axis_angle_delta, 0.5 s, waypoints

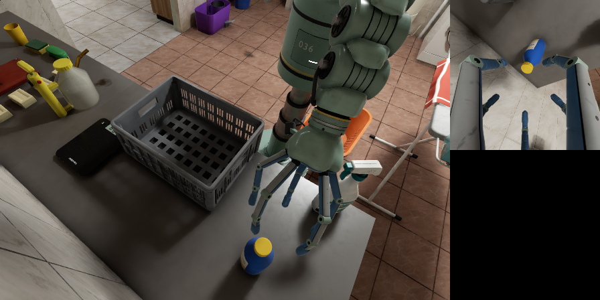R 766 202 280, 55 9 -83, 9 98 17, 125, tips 0 -69 192, 66 -21 191, 40 56 191, -40 55 191, -65 -21 191. Camera 958 184 735, -48 -31 -82, -57 82 3

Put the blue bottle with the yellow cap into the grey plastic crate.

position: 0.7 -0.7 -6.7; rotation: -0.34 -0.91 0.25 0.1; gripper: 12.6; thumb: 0.0 0.1 0.0; index: -0.1 0.0 0.0; middle: 0.1 0.0 0.0; ring: -0.1 0.0 0.0; little: 0.0 0.0 0.0
